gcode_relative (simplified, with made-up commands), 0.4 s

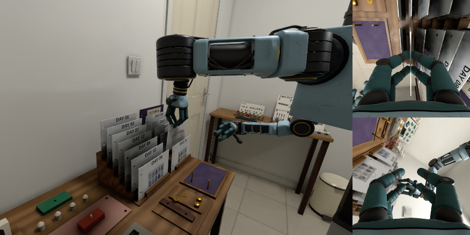R 390 69 176, -29 95 10, -52 -25 82, 23, tips 19 -20 131, 19 19 131, -19 19 131, -19 -19 131. L 484 268 213, 5 2 -100, 90 43 5, 0, tips 19 4 129, 19 -7 130, -19 -7 130, -19 4 130. Base. Camera -101 684 454, 78 -56 -28, -56 -83 8

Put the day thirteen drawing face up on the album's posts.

T1 G91 G1 X-0.3 Y0.4 Z0.5 A0.0 B0.0 C0.0 S23.8
T2 G91 G1 X-11.2 Y-3.7 Z29.9 A-2.6 B4.7 C-0.1 S0.0
T2 M100 (thumb) 0.0 0.5 1.5
T2 M100 (ring) 0.0 0.4 0.9
